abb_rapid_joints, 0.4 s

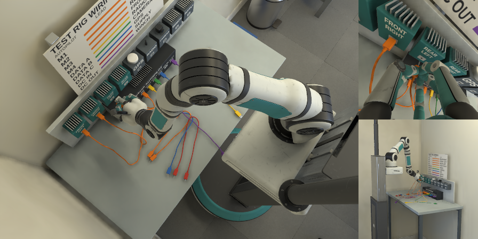R joints -37 51 118 44 -47 99, 596 244 1039, 81 -2 -58, -20 -95 -25, 4, tips 0 -8 139, 9 -2 139, 4 7 141, -4 14 142, -12 -12 143. Torso joints 918. Base. Camera 192 420 2126, 16 -24 -96, -79 -61 2
MoveAbsJ [-36.9,51.1,118.2,44.3,-46.6,98.8], vmax, fine, tool0;
g_MoveTo 4.2;
Set_thumb [0.0,-8.0,139.5];
Set_index [8.5,-2.1,139.3];
Set_middle [4.1,7.0,140.5];
Set_ring [-4.2,13.6,142.4];
Set_little [-12.0,-11.7,142.7];
Set_torso [918.1];
Set_base [0.0,0.0,0.0];

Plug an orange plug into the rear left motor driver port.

MoveAbsJ [-36.2,51.5,116.9,44.3,-46.0,98.5], vmax, fine, tool0;
g_MoveTo 1.6;
Set_thumb [0.0,1.8,132.8];
Set_index [-10.3,2.9,125.2];
Set_middle [-8.6,-10.0,124.0];
Set_ring [7.0,-9.5,124.1];
Set_little [10.9,5.2,123.2];
Set_base [0.1,0.0,0.0];
